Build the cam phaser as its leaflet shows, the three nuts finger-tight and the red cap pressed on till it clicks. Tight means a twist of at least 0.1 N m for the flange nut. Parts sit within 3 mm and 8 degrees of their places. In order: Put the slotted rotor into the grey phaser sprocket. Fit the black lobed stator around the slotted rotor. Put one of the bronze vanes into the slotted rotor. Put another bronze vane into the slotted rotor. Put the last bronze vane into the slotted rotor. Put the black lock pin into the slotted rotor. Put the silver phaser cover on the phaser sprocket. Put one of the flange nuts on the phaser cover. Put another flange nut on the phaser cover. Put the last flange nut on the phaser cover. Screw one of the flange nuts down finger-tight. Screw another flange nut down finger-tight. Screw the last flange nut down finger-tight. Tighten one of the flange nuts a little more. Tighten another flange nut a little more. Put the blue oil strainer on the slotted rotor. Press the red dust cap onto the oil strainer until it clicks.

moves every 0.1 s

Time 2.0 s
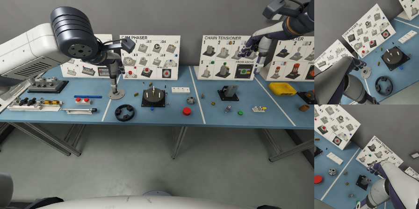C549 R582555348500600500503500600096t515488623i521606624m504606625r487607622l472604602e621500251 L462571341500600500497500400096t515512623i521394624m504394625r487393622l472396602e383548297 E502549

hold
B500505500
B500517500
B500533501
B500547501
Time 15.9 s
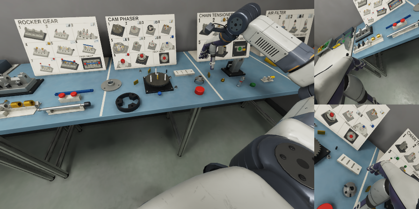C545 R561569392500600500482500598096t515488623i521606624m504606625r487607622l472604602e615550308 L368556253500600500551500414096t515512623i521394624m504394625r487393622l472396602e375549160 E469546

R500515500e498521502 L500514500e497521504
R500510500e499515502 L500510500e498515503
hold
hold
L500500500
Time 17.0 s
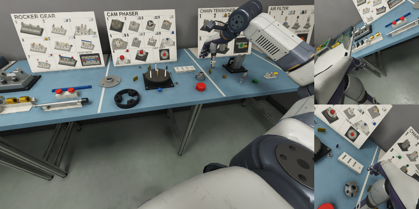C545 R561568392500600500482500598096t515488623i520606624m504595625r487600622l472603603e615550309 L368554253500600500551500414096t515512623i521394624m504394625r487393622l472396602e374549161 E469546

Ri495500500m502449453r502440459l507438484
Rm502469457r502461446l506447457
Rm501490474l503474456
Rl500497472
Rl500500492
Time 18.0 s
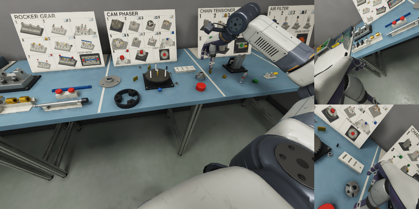C545 R561570392500600500482500598052t515499625i515588623m506544575r490540566l479539560e615550308 L368554253500600500551500414096t515512623i521394624m504394625r487393622l472396602e374549161 E469546

R499514501t500509493i501488485
R498514502t500512486i501489488
R499513501t501511484i501497495
R499511501t500511488i500498499
R500510501t499503501i500495499m500500499l500500499
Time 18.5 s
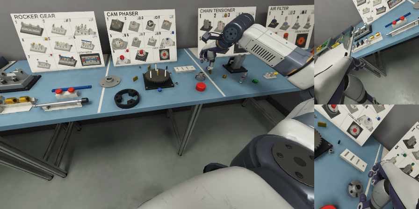C545 R560577393500600500482500598029t516516608i516576608m506544575r490540566l479539560e616551307 L368554253500600500551500414096t515512623i521394624m504394625r487393622l472396602e374549161 E469546

R500508501t499496504i500499500
R500506500t500503498i500498499
Rt501511493i501494498m500500498r500500498l500501498
Rt502519491i502487495m500500497r500500497l501500497
Rt500499499i499503501m501500500r501500500l501500500
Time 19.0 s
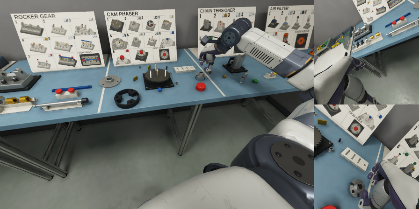C545 R560579393500600500482500598015t516526605i518567605m506544572r490540564l478539558e616551307 L368554253500600500551500414096t515512623i521394624m504394625r487393622l472396602e374549161 E469546

Rt500494501i499507502m500500502r500500502
Rr500500502l500500502
Rr500500501
R500504500
R500513500
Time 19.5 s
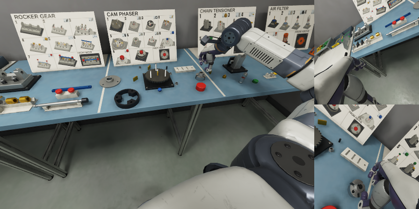C545 R560580393500600500482500598024t516520606i517574607m506544574r490540566l479539559e617551307 L368554253500600500551500414096t515512623i521394624m504394625r487393622l472396602e374549161 E469546

R500520500
R500521500
R500518500
R500515500
R500510500
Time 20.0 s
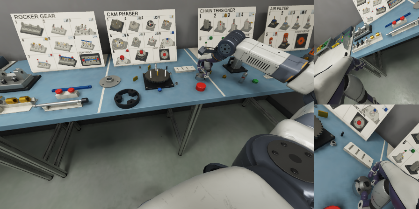C545 R560589393500600500482500598024t516520606i517574607m506544574r490540566l479539559e617551305 L368554253500600500551500414096t515512623i521394624m504394625r487393622l472396602e374549161 E469546

hold
hold
hold
Rt500504500i500495500
hold
hold
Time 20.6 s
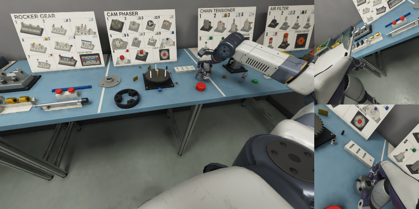C545 R560590393500600500482500598020t516522606i517571607m506544574r490540566l479539559e618551305 L368554253500600500551500414096t515512623i521394624m504394625r487393622l472396602e374549161 E469546

Rt501503500i501495500
hold
Rt501502500i501496500
Rt500502500i500496500
Rt500503500i500498500
Rt500503500i499501500
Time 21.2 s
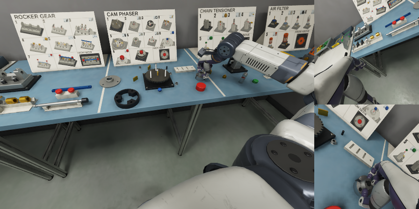C545 R560590393500600500482500598013t517527606i517566608m506544574r490540566l479539559e618551305 L368554253500600500551500414096t515512623i521394624m504394625r487393622l472396602e374549161 E469546

Rt500501499i500498499
Rt500505498i501493497m500500498r500500498l500500498
Rt501509496i502488495m500500497r500500497l501500497
R500496500t501511496i502488495m500500497
R500488500t501512496i502487495m500500497r500500497l501501497
R500475500500496500500t501513495m500500497r500500497
R499463500500487499500i503487493m500500497l500500498
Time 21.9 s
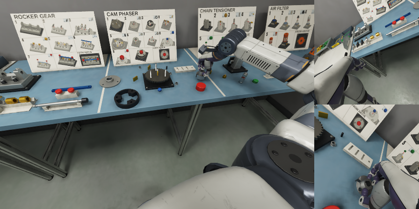C545 R560586393500600500480500598011t517528607i517564608m506544570r490540561l479540555e617551305 L368554253500600500551500414096t515512623i521394624m504394625r487393622l472396602e374549161 E469546

R495454500500478500500m500500497r500500497l500500498
R488453499500475500500
R477461498500474500500m500500497r500501497l500501498
R462477497500474500500
R451490496500474500500m500500497l500501498
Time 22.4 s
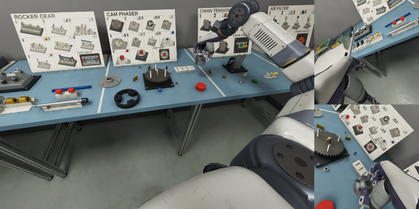C545 R551566392500600500440500580011t517528607i519564609m506544565r491541558l479540552e611550314 L368554253500600500551500414096t515512623i521394624m504394625r487393622l472396602e374549161 E469546

R448497495500474500500m500501498r499501499l500501499e477498525
R448498495500474500500e475497525
R448499495500474500500e472497526
R448500496500475500500m500501499r500501499
R448499496500475500500
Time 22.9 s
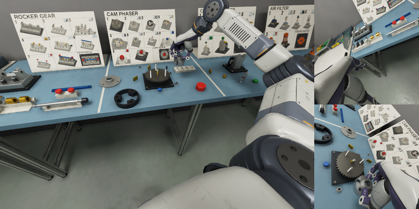C545 R524565390501600500410501544012t517528607i519564609m506545563r490542557l478541551e598549327 L368554253500600500551500414096t515512623i521394624m504394625r487393622l472396602e374549161 E469546

R451499496500474501500
R455500495500474501500
R462503496500475500500
R470508497500474500500
R480512498500478500500
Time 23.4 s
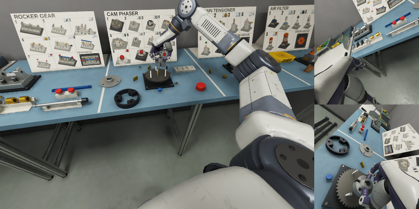C545 R502567388500600501400500499012t517528607i519564609m506546563r490542556l478541551e579550339 L368554253500600500551500414096t515512623i521394624m504394625r487393622l472396602e374549161 E469546

R490513499500485500500
R497509500500491500500
hold
hold
hold
hold
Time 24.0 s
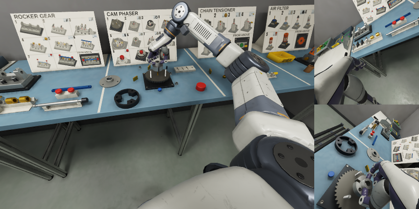C545 R499571388500600500401500483012t517528607i519564609m506546563r490542556l478541551e574552341 L368554253500600500551500414096t515512623i521394624m504394625r487393622l472396602e374549161 E469546

hold
R501498499
hold
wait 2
R499501501499502501500
R499503502499504502500e503500500
